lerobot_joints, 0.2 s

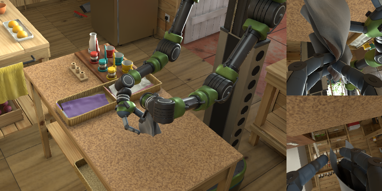R joints -16 23 69 52 -44 -159, 632 128 155, -11 91 -40, -99 -5 16, 20, tips 0 -19 145, 12 17 146, -12 18 147. L joints 10 40 68 75 -113 147, 590 155 288, -54 -48 -69, 41 -87 28, 0, tips 0 5 141, 12 -7 145, -12 -8 144. Torso joints 676. Base. Camera 1273 999 1183, -47 -63 -61, -82 57 3
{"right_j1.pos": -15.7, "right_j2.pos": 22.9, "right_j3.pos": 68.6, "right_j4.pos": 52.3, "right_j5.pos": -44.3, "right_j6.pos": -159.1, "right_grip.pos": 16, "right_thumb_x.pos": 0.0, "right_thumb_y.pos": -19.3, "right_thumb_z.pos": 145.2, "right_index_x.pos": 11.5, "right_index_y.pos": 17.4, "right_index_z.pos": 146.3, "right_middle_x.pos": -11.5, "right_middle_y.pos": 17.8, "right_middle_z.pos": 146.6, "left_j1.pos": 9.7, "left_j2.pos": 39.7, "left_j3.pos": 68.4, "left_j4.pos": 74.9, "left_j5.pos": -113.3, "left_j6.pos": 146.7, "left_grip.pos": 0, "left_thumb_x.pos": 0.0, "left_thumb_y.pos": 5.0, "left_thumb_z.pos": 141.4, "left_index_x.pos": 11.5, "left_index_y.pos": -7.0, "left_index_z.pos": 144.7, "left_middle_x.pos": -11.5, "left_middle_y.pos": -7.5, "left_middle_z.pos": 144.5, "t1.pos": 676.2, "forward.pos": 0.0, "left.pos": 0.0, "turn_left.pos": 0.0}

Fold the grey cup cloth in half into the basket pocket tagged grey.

{"right_j1.pos": -15.7, "right_j2.pos": 22.9, "right_j3.pos": 68.9, "right_j4.pos": 52.1, "right_j5.pos": -44.6, "right_j6.pos": -158.7, "right_grip.pos": 10, "right_thumb_x.pos": 0.0, "right_thumb_y.pos": -15.3, "right_thumb_z.pos": 145.2, "right_index_x.pos": 11.5, "right_index_y.pos": 13.2, "right_index_z.pos": 146.6, "right_middle_x.pos": -11.5, "right_middle_y.pos": 12.9, "right_middle_z.pos": 146.5, "left_j1.pos": 9.7, "left_j2.pos": 39.7, "left_j3.pos": 68.4, "left_j4.pos": 74.9, "left_j5.pos": -113.3, "left_j6.pos": 146.7, "left_grip.pos": 0, "left_thumb_x.pos": 0.0, "left_thumb_y.pos": -7.0, "left_thumb_z.pos": 135.4, "left_index_x.pos": 11.5, "left_index_y.pos": 4.4, "left_index_z.pos": 139.3, "left_middle_x.pos": -11.5, "left_middle_y.pos": 2.6, "left_middle_z.pos": 140.1, "t1.pos": 676.2, "forward.pos": -0.1, "left.pos": 0.0, "turn_left.pos": 0.0}
